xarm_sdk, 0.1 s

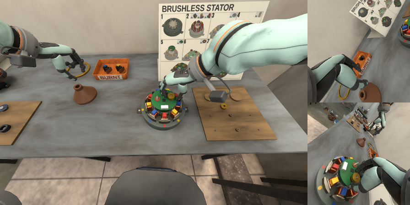R 429 -39 947, 1 -1 -100, 33 94 -1, 31, tips 13 18 104, 20 61 105, 5 61 105. L 465 273 1002, 0 0 -100, -96 26 0, 16, tips 13 -19 104, 13 -59 105, 6 -36 62. Base. Head 3 41. Camera 214 5 1231, 54 4 -84, 6 -100 -2
right.set_servo_cartesian([428.8, -39.5, 946.8, -179.4, 0.7, 160.7])
right.set_gripper_position(322)
right.move_thumb(12.5, 17.6, 104.5)
right.move_index(19.7, 60.6, 105.0)
right.move_middle(5.4, 60.8, 105.4)
left.set_servo_cartesian([465.4, 272.6, 1001.8, 180.0, 0.0, -105.2])
left.set_gripper_position(169)
left.move_thumb(13.1, -18.9, 104.3)
left.move_index(12.9, -58.9, 105.2)
left.move_middle(5.5, -36.2, 62.0)
base.move(0.0, 0.0, 0.0)
head.move(3.4, 41.3)

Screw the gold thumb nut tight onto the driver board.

right.set_servo_cartesian([429.8, -38.5, 946.4, -179.8, 0.1, 184.7])
right.set_gripper_position(324)
right.move_thumb(12.4, 17.7, 104.5)
right.move_index(19.7, 60.7, 105.0)
right.move_middle(5.4, 61.3, 105.4)
left.set_servo_cartesian([465.5, 272.9, 1001.6, 179.9, 0.0, -105.2])
left.set_gripper_position(170)
left.move_thumb(13.5, -19.1, 103.9)
left.move_index(12.9, -58.7, 105.2)
left.move_middle(5.5, -37.0, 61.6)
base.move(0.1, 0.0, 0.0)
head.move(3.4, 41.4)
